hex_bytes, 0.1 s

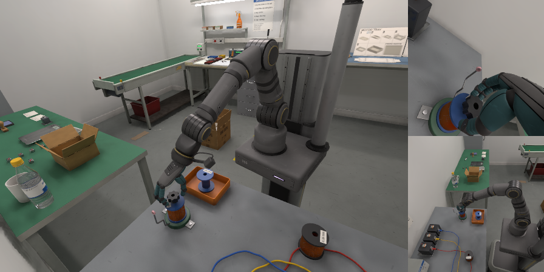R -123 446 414, 2 100 1, -88 2 -48, 41, tips 12 12 104, 20 65 105, 5 66 105. Base. Camera 539, -4 51 86, 100 8 0

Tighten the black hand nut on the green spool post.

8008008008027F26057F1800800800800800800800800800800800800
